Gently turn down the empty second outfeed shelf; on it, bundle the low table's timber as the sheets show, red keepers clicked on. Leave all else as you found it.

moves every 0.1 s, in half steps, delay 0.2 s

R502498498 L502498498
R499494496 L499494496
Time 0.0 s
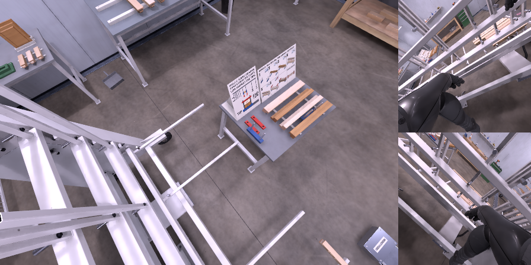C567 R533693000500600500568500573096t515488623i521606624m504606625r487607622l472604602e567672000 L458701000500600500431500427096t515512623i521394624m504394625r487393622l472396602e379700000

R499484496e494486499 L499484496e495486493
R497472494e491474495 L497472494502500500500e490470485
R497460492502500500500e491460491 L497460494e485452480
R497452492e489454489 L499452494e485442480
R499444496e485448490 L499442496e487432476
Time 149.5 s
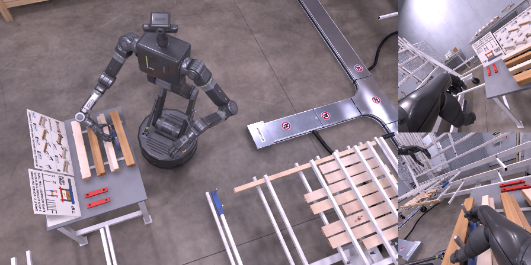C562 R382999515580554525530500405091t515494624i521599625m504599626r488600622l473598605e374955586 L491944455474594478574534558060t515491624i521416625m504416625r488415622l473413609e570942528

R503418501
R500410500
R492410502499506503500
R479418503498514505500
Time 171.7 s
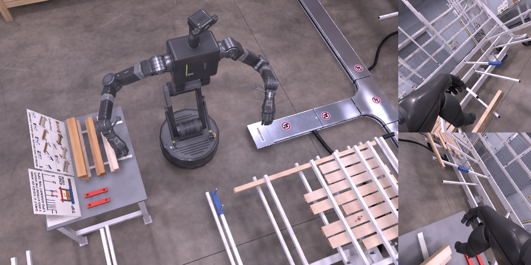C562 R409975468493599490583500444046t515517625i524577625m506578625r490540566l479539560e391928560 L624943512498594466511534593060t515491624i521416625m504416625r488415622l473413609e628942619

R550504536500446500500
R548504537500444500500e496488491
R545504539499444498500
R540502543497446499500
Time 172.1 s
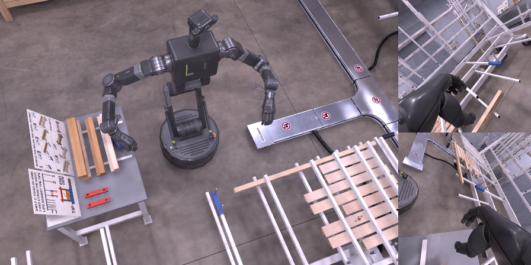C562 R419976475497599487598500478046t515517625i524577625m506578625r490540566l479539560e391928559 L624943512498594466511534593060t515491624i521416625m504416625r488415622l473413609e628942619

R536504545497446499500
R532506545498446501500
R529508544500444500500
R525508544499446498500
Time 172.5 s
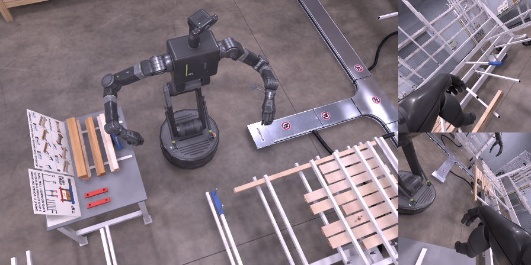C562 R428977484503599485598500520046t515517625i524577625m506578625r490540566l479539560e390926558 L624943512497594466511534593060t515491624i521416625m504416625r488415622l473413609e628942619

R520508542499446498500
R517508541499446498500
R512506534499450498500e493482486
R509506529500460500500
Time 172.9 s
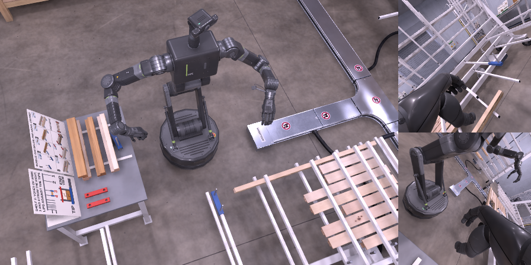C562 R432979493509599486584500554046t515517625i524577625m506578625r490540566l479539560e390924556 L624943512497594466511534593060t515491624i521416625m504416625r488415622l473413609e628942619

R505506520500474500500
R502504510500486500500
hold
hold
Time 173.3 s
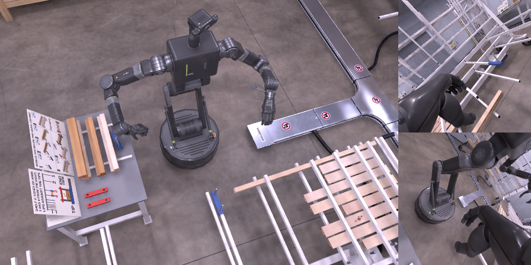C562 R434980497512598487571500570046t515517625i524577625m506578625r490540566l479539560e389922554 L624943512497594466511534593060t515491624i521416625m504416625r488415622l473413609e628942619

hold
R502498499
B500499499
B501492490
B502479473
B503465455
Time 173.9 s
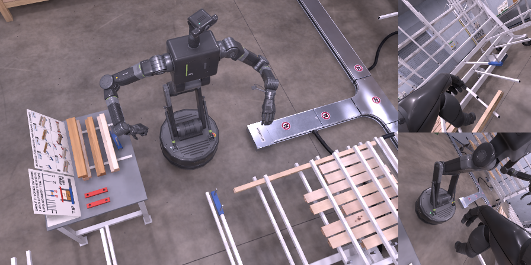C562 R433980497512598487571500570046t515517625i524577625m506578625r490540566l479539560e388922554 L624943511497594466511534593060t515491624i521416625m504416625r488415622l473413609e627942618

B504455443
B504450437
B504452439
B503460449
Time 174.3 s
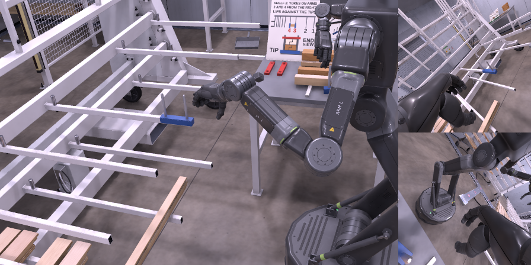C533 R624721714483598501495500400046t515517625i524577625m506578625r490540566l479539560e698663702 L492684575479594527554534424060t515491624i521416625m504416625r488415622l473413609e560683497

B502474466
B501489485
hold
hold
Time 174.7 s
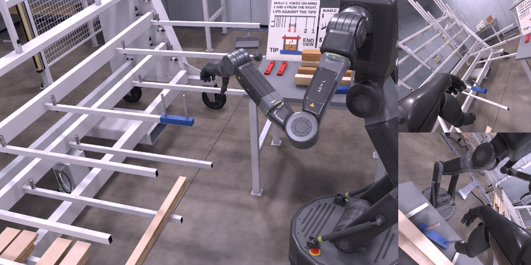C533 R646722727483598503482500402046t515517625i524577625m506578625r490540566l479539560e715663705 L498684607482594529544534417060t515491624i521416625m504416625r488415622l473413609e555683516

hold
hold
hold
hold
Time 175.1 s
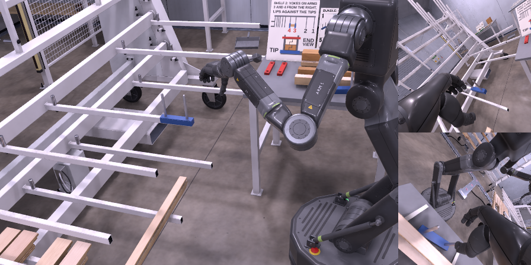C533 R645721725483598504482501402046t515517625i524577625m506578625r490540566l479539560e714663705 L496685605483594530544534417060t515491624i521416625m504416625r488415622l473413609e555683515

hold
hold
R496520498500498500500
R496540500
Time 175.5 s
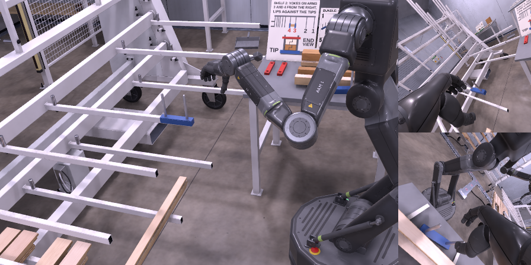C533 R646721726483598503482500402046t515517625i524577625m506578625r490540566l479539560e714663705 L497684606483594530544534417060t515491624i521416625m504416625r488415622l473413609e555683515

R497540503500498500500
R497518503
hold
R498500499
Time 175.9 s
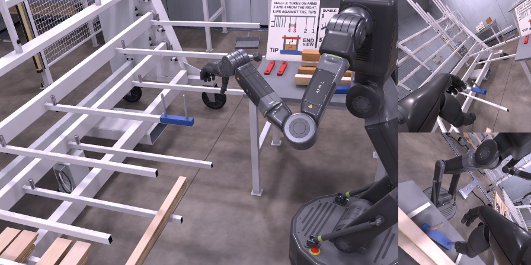C533 R645727726483598503483500401046t515517625i524577625m506578625r490540566l479539560e713665705 L497684606483594530544534417060t515491624i521416625m504416625r488415622l473413609e555683515

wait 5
R500500500
R500502500
hold
hold
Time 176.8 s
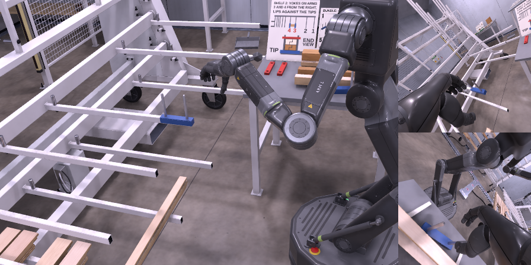C533 R645728726483598503483500401046t515517625i524577625m506578625r490540566l479539560e713665705 L497684606483594530544534417060t515491624i521416625m504416625r488415622l473413609e555683515

R497498501
hold
R496512489
R495538469
R495570463498500499500
R498592477
